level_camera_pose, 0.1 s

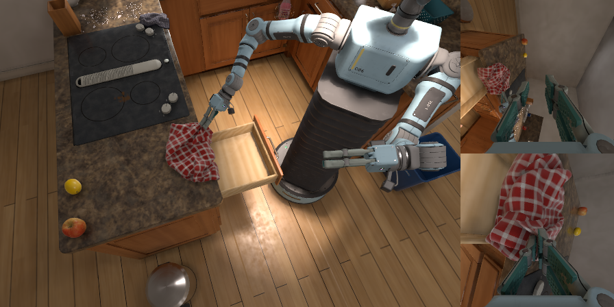R -117 987 637, -58 61 -54, -47 -79 -39, 2. L 269 617 278, -97 24 5, -25 -96 -13, 30. Camera 1970, 0 90 44, 100 0 0
R471747409442561446453421461002 L567654320403524505475404487030

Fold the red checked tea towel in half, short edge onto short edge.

R471747409442561446453421460000 L567654319
